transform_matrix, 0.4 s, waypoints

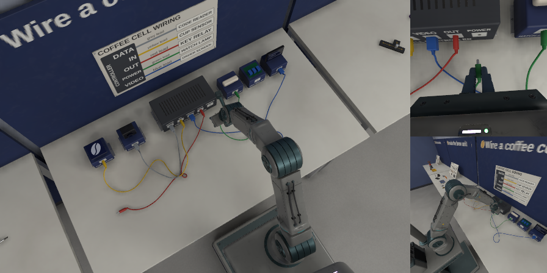R 642 -39 60, 39 2 -92, 5 -100 0, 10. Base. Camera 122 313 1441, 32 -17 -93, -49 -87 -1
matrix: 0.918 0.048 0.394 0.642 0.042 -0.999 0.023 -0.039 0.395 -0.005 -0.919 0.060; gripper: 0.010
base: 0.000 0.000 0.000

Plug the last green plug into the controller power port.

matrix: 0.919 0.007 0.395 0.659 0.005 -1.000 0.005 -0.040 0.395 -0.003 -0.919 0.050; gripper: 0.000
